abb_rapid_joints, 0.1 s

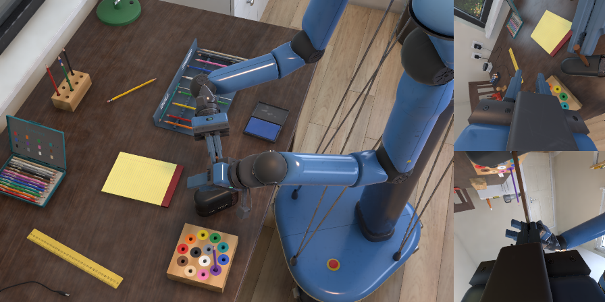R joints -10 8 80 80 -80 90, 477 74 215, 0 98 -17, -100 0 0, 6. L joints 2 -8 119 23 -65 -95, 537 152 235, 72 -33 -61, -68 -11 -73, 32. Torso joints 739. Base. Camera 564 850 1357, -8 -57 -82, -98 18 -2
T_ROB_R: MoveAbsJ [-9.9,8.1,80.4,80.1,-80.2,90.3], vmax, fine, tool0;
T_ROB_R: g_MoveTo 6.0;
T_ROB_L: MoveAbsJ [2.0,-7.6,119.4,23.2,-64.8,-95.0], vmax, fine, tool0;
T_ROB_L: g_MoveTo 31.9;
Set_torso [739.0];
Set_base [0.0,0.0,0.0];

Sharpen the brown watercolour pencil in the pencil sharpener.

T_ROB_R: MoveAbsJ [-9.8,8.2,79.0,80.1,-80.1,89.0], vmax, fine, tool0;
T_ROB_R: g_MoveTo 0.3;
Set_base [0.1,0.1,0.0];
